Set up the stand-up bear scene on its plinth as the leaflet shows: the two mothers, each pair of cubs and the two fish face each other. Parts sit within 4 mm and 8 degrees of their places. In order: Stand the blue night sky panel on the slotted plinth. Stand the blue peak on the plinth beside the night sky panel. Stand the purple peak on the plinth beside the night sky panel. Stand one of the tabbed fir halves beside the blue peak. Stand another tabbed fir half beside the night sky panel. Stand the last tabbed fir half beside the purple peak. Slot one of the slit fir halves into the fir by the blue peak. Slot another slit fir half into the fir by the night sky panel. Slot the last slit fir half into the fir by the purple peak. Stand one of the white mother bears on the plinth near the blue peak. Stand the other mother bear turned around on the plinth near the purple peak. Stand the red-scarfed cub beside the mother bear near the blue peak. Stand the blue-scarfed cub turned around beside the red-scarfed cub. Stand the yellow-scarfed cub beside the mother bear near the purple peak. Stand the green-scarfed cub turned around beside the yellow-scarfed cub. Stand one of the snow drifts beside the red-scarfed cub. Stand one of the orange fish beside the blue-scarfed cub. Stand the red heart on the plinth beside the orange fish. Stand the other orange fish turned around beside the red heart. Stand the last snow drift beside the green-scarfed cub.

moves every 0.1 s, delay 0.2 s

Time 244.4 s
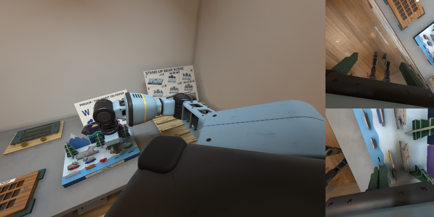C534 R448621339500600500455500589002e523573361 L393557246500600500544500590110e399535177 E437534

hold
hold
hold
R500502500
R500504500
R500505499500501500500
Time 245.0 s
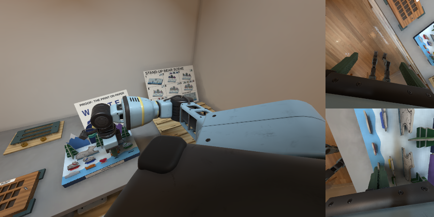C534 R446624339500600500452500588002e520575360 L393557246500600500544500590110e399535177 E437534

R500505499
R500506499
R500506500
R500506501
R500506501
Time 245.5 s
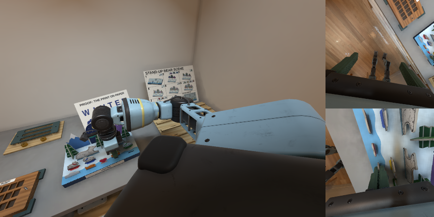C534 R446627338500600500453500588002e520576359 L393557246500600500544500590110e399535177 E437534

R500506500
R500505500
hold
hold
hold
